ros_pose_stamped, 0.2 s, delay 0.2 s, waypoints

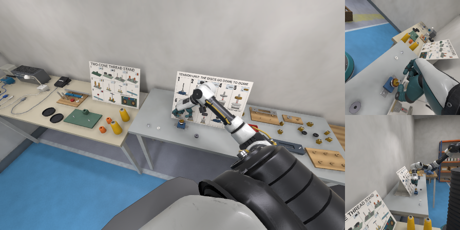R 432 -347 96, 0 0 -100, 62 79 0, 18, tips 17 23 106, 17 70 108, 6 43 74, -10 40 66, -22 39 60. Base. Head -32 50. Camera 57 -46 688, 54 -34 -77, -53 -85 0
pose: {position: {x: 0.4315, y: -0.3465, z: 0.0956}, orientation: {x: 0.326, y: 0.945, z: 0.000, w: 0.001}}
gripper: {position: 0.0184}
thumb: {thumb_x: 0.0166, thumb_y: 0.0230, thumb_z: 0.1059}
index: {index_x: 0.0169, index_y: 0.0696, index_z: 0.1075}
middle: {middle_x: 0.0061, middle_y: 0.0432, middle_z: 0.0738}
ring: {ring_x: -0.0101, ring_y: 0.0400, ring_z: 0.0659}
little: {little_x: -0.0216, little_y: 0.0394, little_z: 0.0595}
base: {forward: 0.0000, left: 0.0000, turn_left: 0.000}
head: {pan: -0.560, tilt: 0.873}

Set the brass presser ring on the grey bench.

pose: {position: {x: 0.4327, y: -0.3474, z: 0.0832}, orientation: {x: 0.326, y: 0.945, z: 0.000, w: 0.003}}
gripper: {position: 0.0137}
thumb: {thumb_x: 0.0168, thumb_y: 0.0256, thumb_z: 0.1068}
index: {index_x: 0.0169, index_y: 0.0686, index_z: 0.1075}
middle: {middle_x: 0.0061, middle_y: 0.0442, middle_z: 0.0738}
ring: {ring_x: -0.0102, ring_y: 0.0406, ring_z: 0.0657}
little: {little_x: -0.0211, little_y: 0.0393, little_z: 0.0589}
base: {forward: 0.0000, left: 0.0000, turn_left: 0.001}
head: {pan: -0.556, tilt: 0.870}
